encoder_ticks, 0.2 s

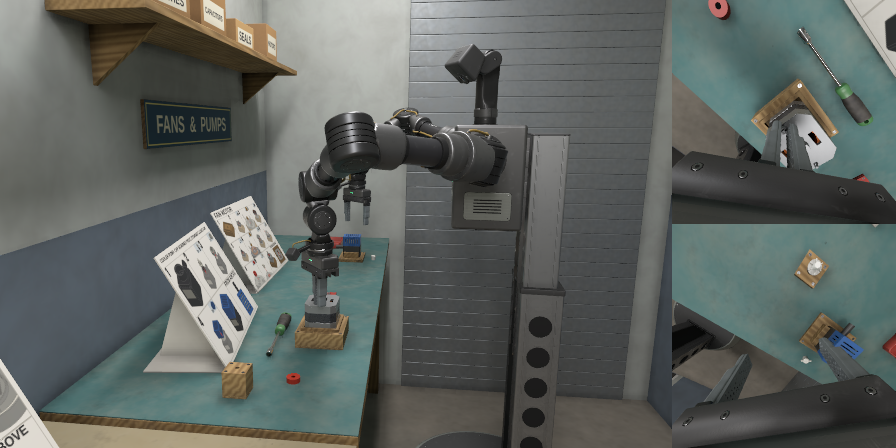R joints 115 50 -127 109 -68 9 94, 484 -391 986, 0 0 -100, 78 -62 1, 94. L joints 105 49 -127 117 -63 -2 -164, 445 354 916, 0 0 -100, 67 -74 0, 9. Torso joints 773. Base. Camera 144 1563 1344, 21 -96 -19, -98 -21 0
3356,2622,598,3291,1271,2146,3116,94,3239,2604,607,3376,1330,2020,187,9,773,0,0,2048

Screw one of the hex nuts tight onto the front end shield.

3355,2622,598,3291,1271,2146,3115,94,3239,2603,610,3377,1328,2020,206,24,774,0,0,2048
